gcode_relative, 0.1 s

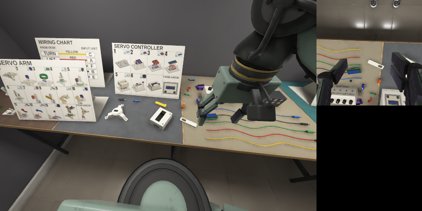R 426 -142 233, 6 -6 -100, -1 100 -6, 83. Base. Camera 234 8 482, 66 7 -75, 10 -99 0

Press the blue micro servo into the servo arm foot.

G91 G1 X-6.7 Y-4.4 Z-0.7 A-0.5 B0.3 C0.1 S42.6
